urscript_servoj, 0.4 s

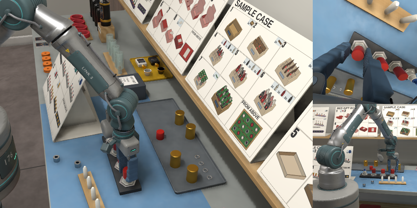R joints 11 42 98 0 40 -45, 594 -113 56, 0 0 -100, -54 84 1, 38. Torso joints 167. Base. Camera 713 -993 881, -2 84 -54, 100 4 2
servoj([0.1988, 0.7352, 1.7046, 0.0042, 0.7039, -0.7781])
rq_move(148)
set_torso([0.167])
set_base([0.000, 0.000, 0.0000])

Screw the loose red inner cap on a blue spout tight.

servoj([0.2010, 0.7355, 1.7061, -0.0043, 0.7101, -0.9954])
